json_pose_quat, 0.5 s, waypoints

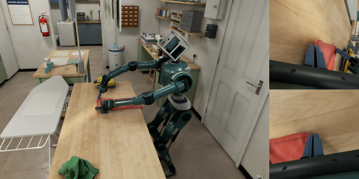R 703 -133 907, 38 4 -92, 0 -100 -5, 2. L 701 78 906, 42 -67 -62, -2 -68 73, 3. Base. Camera 675 1443 1790, -18 -87 -46, -98 19 2
{"right": {"position": [0.703, -0.133, 0.907], "rotation": [0.024, -0.981, 0.006, -0.195], "gripper": 0.002}, "left": {"position": [0.701, 0.078, 0.906], "rotation": [0.391, 0.895, 0.078, 0.198], "gripper": 0.003}, "base": [0.000, 0.000, 0.000]}

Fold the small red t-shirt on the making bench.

{"right": {"position": [0.703, -0.116, 0.935], "rotation": [-0.048, -0.971, -0.010, -0.236], "gripper": 0.000}, "left": {"rotation": [0.391, 0.895, 0.079, 0.198], "gripper": 0.000}}
